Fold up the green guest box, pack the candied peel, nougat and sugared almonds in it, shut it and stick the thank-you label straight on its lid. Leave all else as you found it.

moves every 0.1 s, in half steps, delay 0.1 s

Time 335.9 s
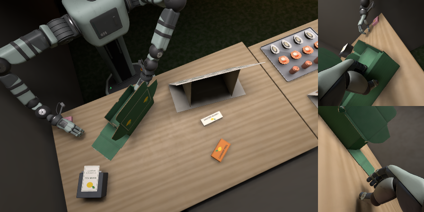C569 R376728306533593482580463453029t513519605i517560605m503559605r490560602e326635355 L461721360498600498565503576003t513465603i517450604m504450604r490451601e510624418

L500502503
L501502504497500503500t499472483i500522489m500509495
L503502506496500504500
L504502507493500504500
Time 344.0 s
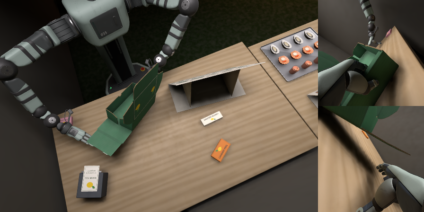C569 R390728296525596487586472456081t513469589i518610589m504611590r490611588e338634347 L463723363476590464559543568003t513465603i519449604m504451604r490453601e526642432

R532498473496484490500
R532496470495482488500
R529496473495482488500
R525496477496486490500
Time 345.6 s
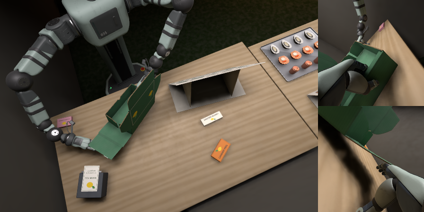C569 R401727286539592489588460475081t513469589i518610589m504611590r490611588e345647342 L462722361488598482563522574003t513466603i519449604m504451604r490453601e519631424

L499498499501500499500t500501500i501500500m500499500r500499500
L500494500503500497500i502499500
L499490501503500497500i501499500m500499500r500498500
L497488503503500497500t500500499i500499500m500499500
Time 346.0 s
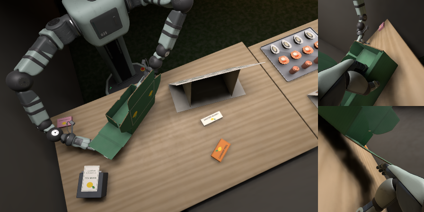C569 R401727286539592489588460475081t513469589i518610589m504611590r490611588e345647342 L462722361489598483564520575007t514469604i518448605m504450604r490453601e518630424

Lt500501499i500497500m500497500r500497500
Lt499508499i500493500m500492500r500492501
R500498503 Lt499510500i500491500m500490501r500492501
Lt499511500i499492500r500493501
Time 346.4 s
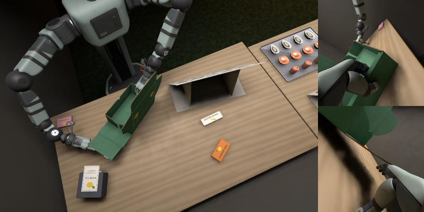C569 R401727286539592489588460475081t513469589i518610589m504611590r490611588e344647342 L462720361490598485564518575014t514472603i519444605m504446604r490449601e517628424

Lt499507501i499494500m500497501
Lt500501501m500501501
Li500501501
Li500504500
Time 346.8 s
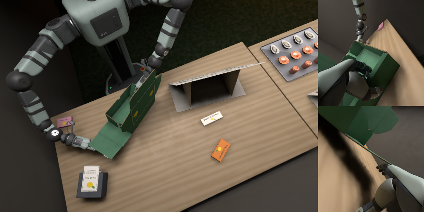C569 R401727286539592489588460475081t513469589i518610589m504611590r490611588e344647342 L462720361490598485564518575032t512482604i518435605m504439605r490443602e517628424

Li500505500r500499500
L503500503500498500500t500498500i500501500r500501500
L503498503496490504500t500495500i500503500r500504500
L503498506493480507500i500504500
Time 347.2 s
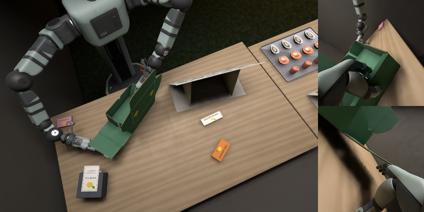C569 R401727286539592489588460475081t513469589i518610589m504611590r490611588e344647342 L462720361490598485563518575028t513480604i518438605m504441606r490442602e517628424

L501498507490476510500t500496500i500505500r500504500
L500498506491478508500t500493498i500503499m500503499r500501500
L501498504494486505500t502479492i499510497m500507497r500503499
L500498503t504468484i499517494m500511496r500505499
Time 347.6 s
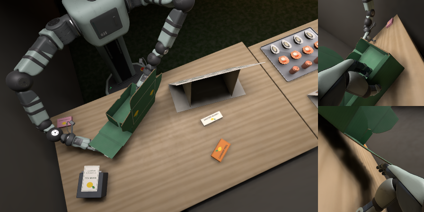C569 R401727286539592489588460475081t513469589i518610589m504611590r490611588e344647342 L462720361487596477550526582022t512476605i518442605m504441606r490445602e520631426

Lt504469483i499518493m500510496r500506498
Rm500499500 Lt503479489i500517494m500510497r500507498
Rm500499501
Lt503480490i500518494m500510497r501507498
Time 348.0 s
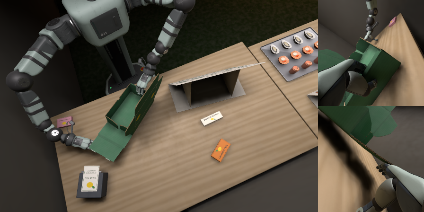C569 R401727286539592489588460475081t513469589i518610589m504611590r490611588e344647342 L462720361487596476548528583003t513463600i517447603m504447603r490448602e520632426

Lt503477488i499518493m500510496
Lt503476487i499518492m501510496r501506498
hold
hold
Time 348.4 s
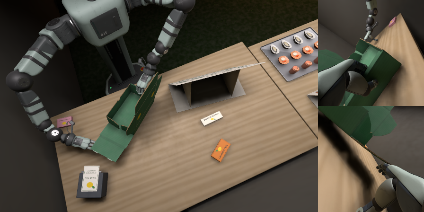C569 R401727286539592489588460475081t513469589i518610589m504610591r490611588e344647342 L462720361487596476548528583003t513465601i517449604m503449604r490450601e520632426

L500498503500502500500
L500498503499508499500
L500500503497514497500
L500500503497516497500
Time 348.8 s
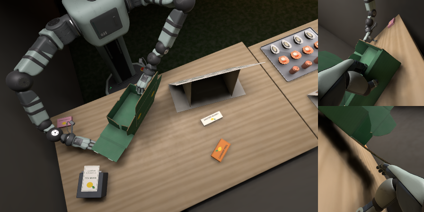C569 R401727286539592489588460475081t513469589i518610589m504610591r490611588e344647342 L462720361487596476551528581003t514465602i519449604m505450604r490451601e520632426

L500502503500514497500
L500504500500508497500t501475486i497519491
Rm500501499 L500506500
L500506500
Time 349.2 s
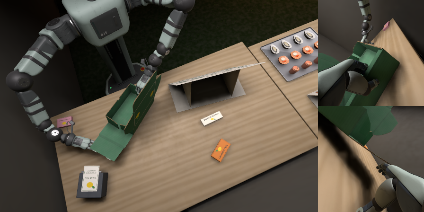C569 R401727286539592489588460475081t513469589i518610589m504610591r490611588e344647342 L462721361487596476558527577003t516465602i522449604m505451604r490453600e520632426

L501506501
L501504501t500472485i492515493
L500506500
L500508500
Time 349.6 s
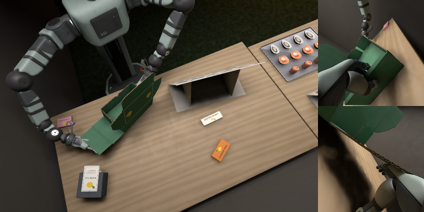C569 R401727286539592489588460475081t513469589i518610589m504611590r490611588e344647342 L462721361487596476558527576003t514466602i521450604m505450604r490450601e520632425

L501510499
L501512499
L501514499
hold
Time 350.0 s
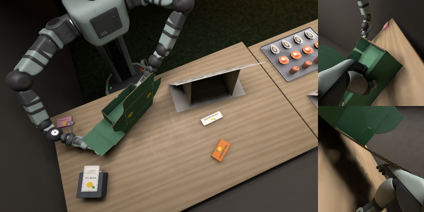C569 R401727286539592489588460475081t513469589i518610589m504611590r490611588e345647342 L461722360486596476559528576003t513465602i517450604m504450604r490450601e520633425

L503514500
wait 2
R495494507500498500500 L501514499506498497500
R490488512500496500500 L500512497509498495500e492500488
R484482518500494500500 L499512496512500492500t505471483r500503499
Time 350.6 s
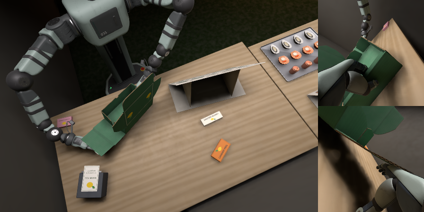C569 R401727286539592489588460475081t513469589i518610589m504611590r490611588e344647342 L461722360486596476559527576003t513465602i517450604m504450604r490450601e519633424

R484480523500490500500 L497512494513500491500
R485480525500490500500 L497510494515500489500
R489480524501490501500 L497510494515498489500
R495480521501488501500 L497510494516498491500
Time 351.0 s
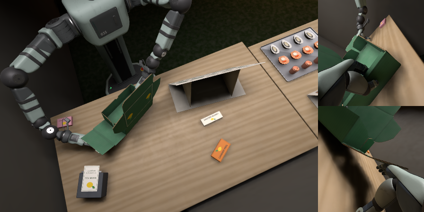C569 R397723291539592491589460480081t513469589i518610589m504611590r490611588e341643343 L461722359493599485560517578003t513466602i516450604m504450603r490451601e515629421

R498480521500486503500 L499510496514498492500
R501480518500486503500 L497510497512498492500
R505480517501486504500 L497510500509500492500t504469481i500514494m499507498r500501500
R507484513501488504500i501500500 L497510500507500496500
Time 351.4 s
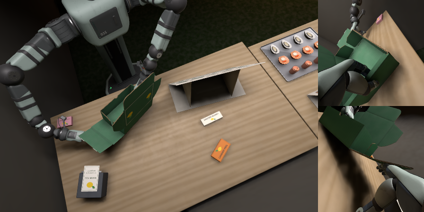C569 R396720294539592495591461487081t513469589i517610589m504611590r490611588e340639344 L460722358498600493560507579003t513467603i516451603m504451603r490451601e510625418

R504488510500490503500 L499510499506500497500
R503494506
L500510500
hold
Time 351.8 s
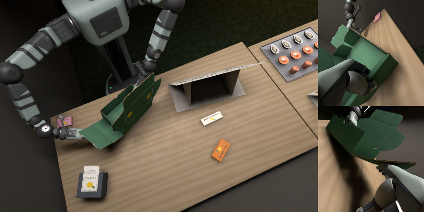C569 R397717297537593498593463494081t513469589i517610590m504611590r490611588e341637344 L460722358501600496561502579004t512467603i516451603m503451603r490451601e508624416

Ri502500500
L501508501500500500500t504475486i501510496m501505498
L503504500496508504500t501491497i501504499m500502500
L503498500493514507500t500501500i499500500m500499500r500499500
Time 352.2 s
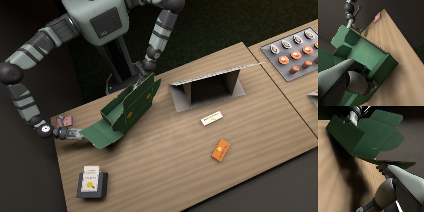C569 R397717297537593498593463494081t513469589i518610590m504611590r490611588e341637344 L460722358500600496562503579004t512467603i516451603m503451603r490451601e508624416

Ri501501500 L504494502488512508500i499500500
Ri500501500 L503488506488504508500i499499500r500498500
Ri499500500 L502472514490498510500t500499499i500499500m500498500r500498500
Rm500499501 L502456517493494510500t500501499i500497500m500497500r500496500
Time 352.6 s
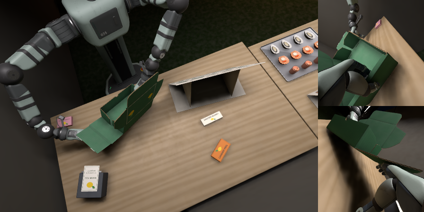C569 R397717296537593499593463494081t513469589i519611590m503611590r490611588e341637344 L460720358494599489566513574009t512471604i515449604m503450604r490450601e513626419

L502448514500490506500t500508500i501491501m500493501r500493501
L497450508506488500500t500513500i501486501m500490501r500490501
L486460497507486499500t500513500i502485501
L475472485506486497500i503488500
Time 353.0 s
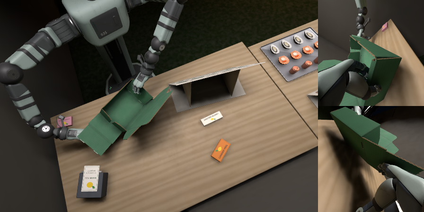C569 R397717297537593498593463495081t513469589i518610590m503610591r490611588e341637344 L460710360492599488560514579028t512480604i516438605m503441604r490442602e514620425

L467486473506488497500t501502500i502497500r500498500
L462494467506490497500t501498501
L462498467506488497500t501490499i500505500m501501500r500501500
L462500467503488497500t501479496i499510499m501505499
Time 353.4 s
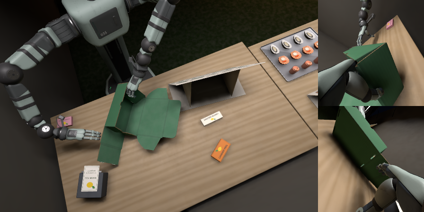C569 R397717297537593498593463495081t513469589i518610590m503610591r490611588e341637344 L453707354494600492553510584038t513485604i518431605m503438605r490439602e506615419

L463506469503490497500e459514464
L467516470501490499500t500486497i500510499m500505499
L473528476501490499500t499493499m500504500r500503500
Rm500501499 L477540481499492499500t498496499r500504500
